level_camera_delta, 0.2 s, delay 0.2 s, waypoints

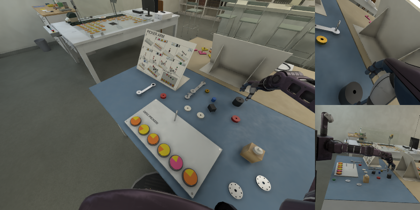R 497 427 426, 0 100 0, 19 0 98, 61, tips 12 2 104, 20 77 105, 5 76 105, -8 33 55, -18 33 50. Base. Camera 511, 0 78 63, 100 0 0

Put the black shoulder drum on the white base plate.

R500540500500500500491t500505500i500496500m500495500r500500500l500499500 B500500500
